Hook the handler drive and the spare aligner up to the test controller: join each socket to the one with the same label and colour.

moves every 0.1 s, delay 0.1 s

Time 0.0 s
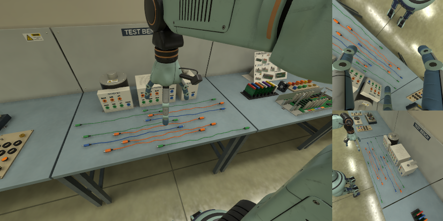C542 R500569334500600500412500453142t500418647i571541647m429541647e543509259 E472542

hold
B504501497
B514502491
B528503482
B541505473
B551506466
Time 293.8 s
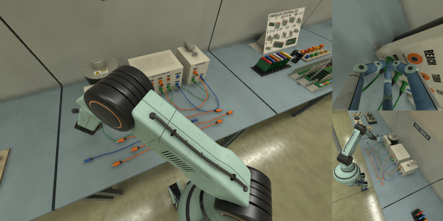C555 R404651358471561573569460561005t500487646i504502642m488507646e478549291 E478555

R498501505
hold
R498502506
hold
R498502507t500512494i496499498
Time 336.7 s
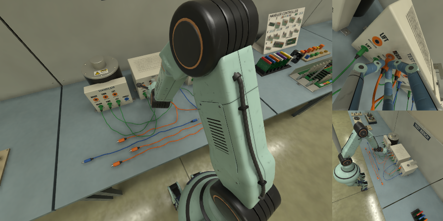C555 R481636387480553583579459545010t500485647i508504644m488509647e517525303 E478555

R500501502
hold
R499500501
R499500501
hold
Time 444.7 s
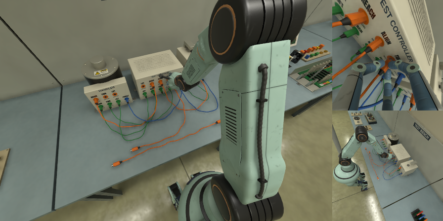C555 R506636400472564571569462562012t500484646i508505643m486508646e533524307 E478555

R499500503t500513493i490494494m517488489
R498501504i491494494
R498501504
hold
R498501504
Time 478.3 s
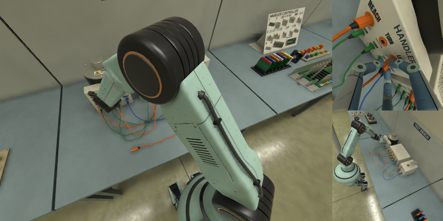C555 R429636366473570566567464565014t500484647i511506645m485508647e498530293 E478555

R500502502
hold
R500501501
R500500501i498500499m505495497
R499500502t500505498i497499499m506494497
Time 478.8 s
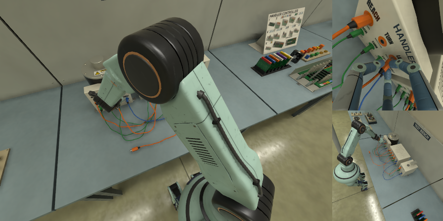C555 R429636367473570566567464565014t500484646i511506645m486509647e498530294 E478555

R499500503
Ri497498499
Rt500506497i497498498m508494495
Rt500507497i496497498m509494495
Rt500508497
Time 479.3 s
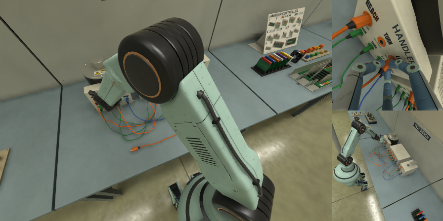C555 R429636368473570566567464566014t500484646i510505644m485508647e498531294 E478555

hold
hold
Rt500511494i491494494m514491492
R499500502t500514492i487492491m517488489
R498500503m518488489
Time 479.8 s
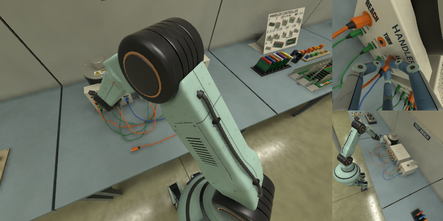C555 R429636368473570566567464565012t500485646i510505644m486508646e498530294 E478555

Ri488493493
Ri490494494
R499502503
hold
R499502504
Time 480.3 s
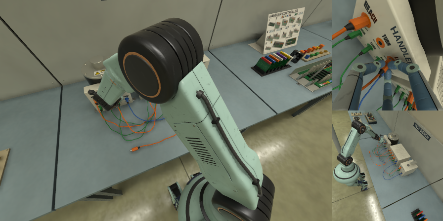C555 R428635368473570566567464565011t500485645i508504642m486508646e498531294 E478555

hold
R499503504m518487489
R498503505
hold
R498502506t500514493i491495495m518488488
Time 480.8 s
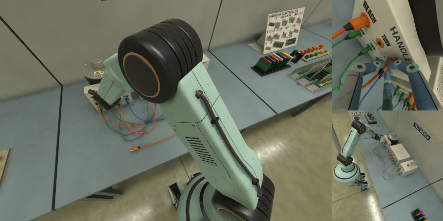C555 R428636369473570566567464565011t500485646i507504642m486507646e497531295 E478555

R497502506
R497502506i492495496
R498503507
R498503506
R498503506
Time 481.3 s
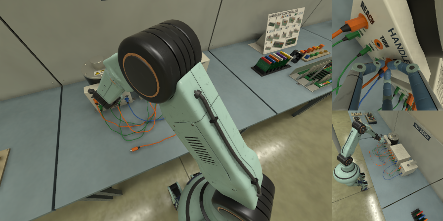C555 R427635370473570566567464565010t500484646i507503642m486507646e497532295 E478555

hold
R498503506
Rt500515493i494495497m519488488
R499501502
hold
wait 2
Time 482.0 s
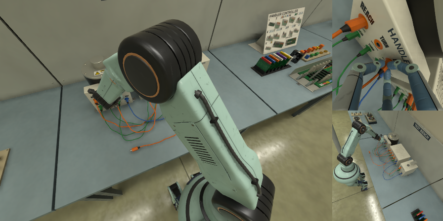C555 R427635370473570566567464565010t500484646i507503642m486507646e497531295 E478555

hold
hold
R500501500
R501500498t499512495i495496498m514490492
R501500498t500504499i498499499m505496498
R501500497t500499500i500500499m499500500
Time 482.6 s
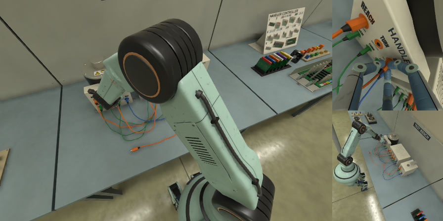C555 R428635369473570566567464565011t500485646i508504643m486508646e498531294 E478555

R502501497t500496500i502501500m497501500
R502501496t500495499i504502500m496501499
R503499491
R504499488t500499500
R503500492t500499500i505503501
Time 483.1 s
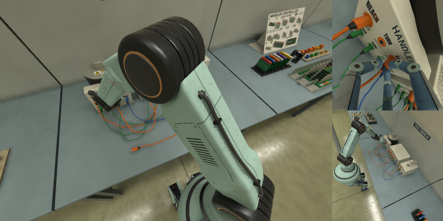C555 R429635366473570566567464565019t500479646i511505643m482510646e498530293 E478555

R502500497i506504503m499501501
Ri506504503
Ri505503502
R500499499t500499501i503502501
R504491491501497501500i502502501m500501500
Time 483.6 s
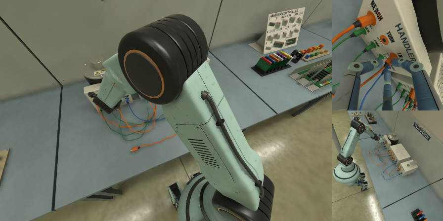C555 R430635365473570566567464565026t500479646i518510646m481511647e499529292 E478555

R509484482503494501500t500498501i502502501m499501500
R512485475503490502500t500499500
R513490473503487502500
R513496477502484502500
R513500480502482502500
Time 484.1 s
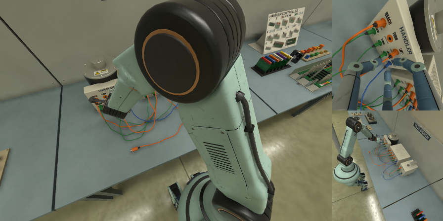C555 R435629353457566562554463576030t500477647i520512647m480512647e509520286 E478555

R513502483501482501500
R513502484501482501500
R513501485501482502500
R513501486501482502500
R513502486502481501500
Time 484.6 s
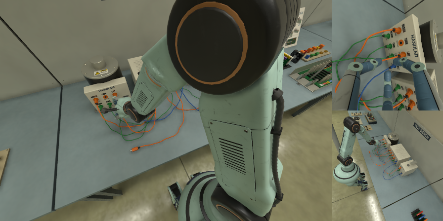C555 R441629344439563548530462587030t500477647i520512647m480512647e516517286 E478555

R514502485502481501500
R514501483501482502500
R515502481500482502500
R517505481500481501500
R519507481500481501500
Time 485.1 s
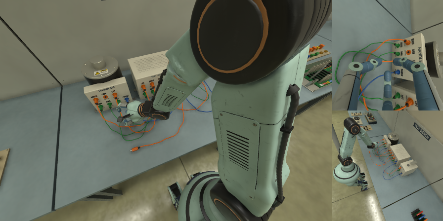C555 R450630333423560524497460592030t500477647i520512647m480512647e524515289 E478555

R520512480500481501500
R521517479500481501500
R521521478500481501500
R519522478500481501500
R517524478500481501500
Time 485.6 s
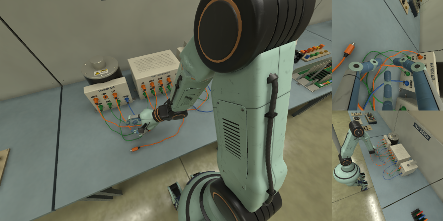C555 R460638322419558499469459586030t500477647i520512647m480512647e525519297 E478555

R514526478500482501500
R509531477500483501500
R504533478500486500500
R501529481500489499500
R499521487500492500500
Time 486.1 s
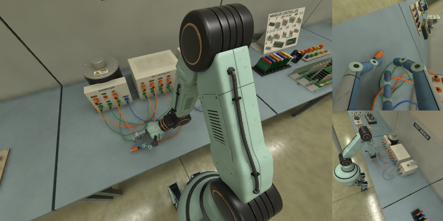C555 R466654309422557475446459573030t500477647i520512647m480512647e521531312 E478555

R499511494
R500504498
hold
hold
hold
R494502496500500499500
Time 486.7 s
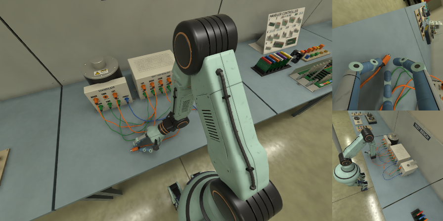C555 R466658306423557471442459570030t500477647i520512647m480512647e518536316 E478555

R488504493
R489505493
R493504496
R497504499
R500504500
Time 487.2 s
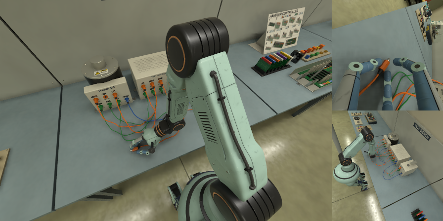C555 R461660304424558471442459570030t500477647i520512647m480512647e515537315 E478555

R501503500
R500503500
R500502500
hold
Rt500499500
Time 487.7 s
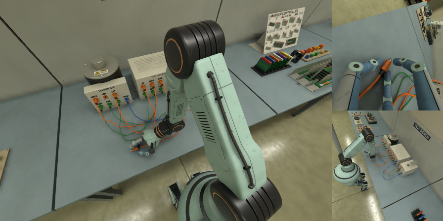C555 R461662304424558471442459571030t500477646i520512647m480512647e514539316 E478555

hold
Rt500498500
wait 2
R500501500t500510501i491494500m510494500
Rt500502499i496497498m504497498
Rt500504499i493496497m507496497
Rt500504498i494497497m506497497
R500500500i496498499m504498499
R500501500
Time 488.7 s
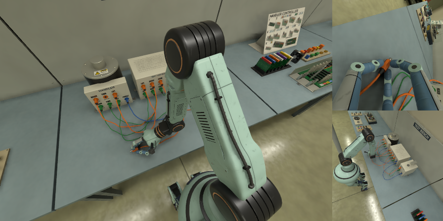C555 R461662304424558471442459570015t500482646i512507644m487509645e514539316 E478555

Rm502496499
R500501501t500502499
hold
hold
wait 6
R500491500
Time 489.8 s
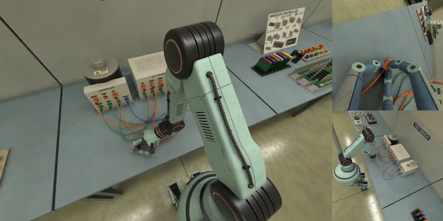C555 R461662304424558471442459571014t500483646i510506644m486509646e514540317 E478555

R499482500500501500500
R498475500500505500500
R495471501499510500500
R489471502499513499500
R483472503500515499500
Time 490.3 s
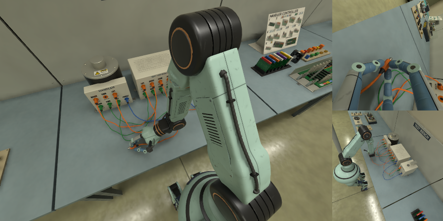C555 R460652304422558477448460575014t500483646i510506644m486509646e517530309 E478555

R479474504500516500500t500503499m502495499
R478477506500516500500
R480477508500516500500
R483477508500516500500i499499500m504495498
R485478509500516499500m504496498
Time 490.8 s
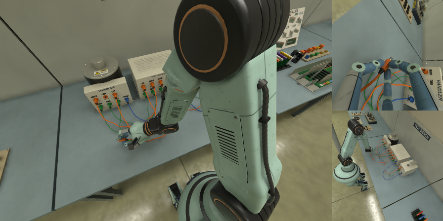C555 R450639308419559500471461587015t500483646i510506644m485508647e519518292 E478555

R484477510500516499500
R484477511501516499500
R484477512500516499500
R484479513500516499500t500504499i499500500m504495497
R483481515500517500500t500503499
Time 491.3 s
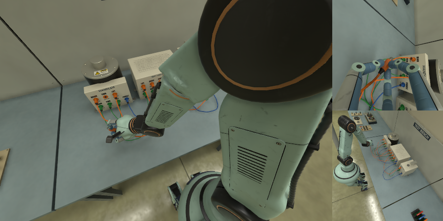C555 R441627314424560523497461592014t500483646i509505644m486508647e523512279 E478555

R483484516500517500500
R485487517500516499500t500504498
R487491519500516499500t500503499m503496498
R489496520500516500500t500504499m504495498
R489500522500516500500t500505498i498499499m505494497
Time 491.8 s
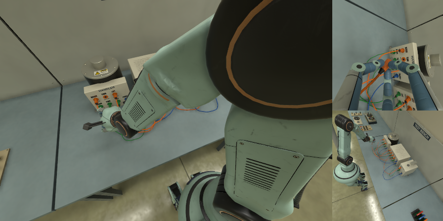C555 R433619324435561545524461589013t500483646i509505644m486508646e522511275 E478555

R489504524500517500500t500506498m506494497
R488507526500517500500t500505498
R488508527500517500500i498499499
R488510526500516500500t500506497i498498498m508493495
R488512525500516500500i497498498
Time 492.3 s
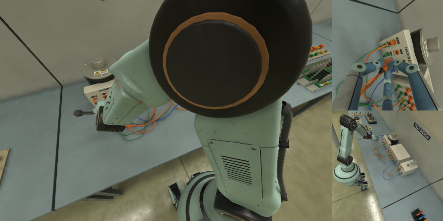C555 R427621337451562562550461578012t500483646i508505644m486508647e511516279 E478555

R489516524500514500500
R490521524500512499500
R490524524500509499500i498499499m508492495
R489523523499507500500
R491516520
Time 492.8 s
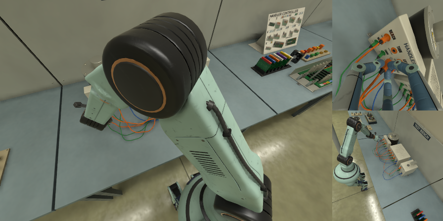C555 R421632353469563571567461563011t500484646i507504643m487508646e494530287 E478555

R494507515
R498502508t500505498i499500500m506493496
Rt500504498i501501501m504494497
hold
hold
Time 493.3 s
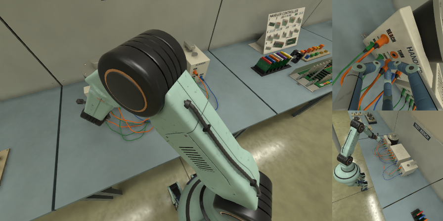C555 R418635358470563572569462562011t500484646i507504643m486508646e492533289 E478555

Rt500503499i503501501m502496498
Ri502501501
hold
hold
R498500503500502500500
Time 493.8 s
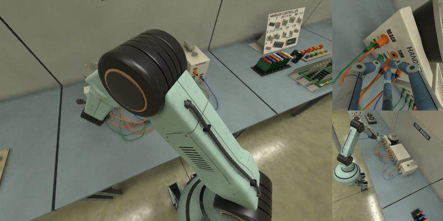C555 R418635358470563572568462562014t500483646i510505645m486508646e492533289 E478555

R497501506500503499500
R497501506500503499500
R497500505500503499500
R498501503
hold
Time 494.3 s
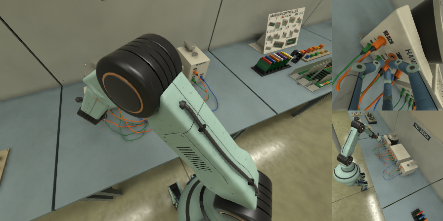C555 R417636361475564573571461559014t500483646i510505645m486508646e490535290 E478555

hold
hold
hold
R499500501
hold
R499500502
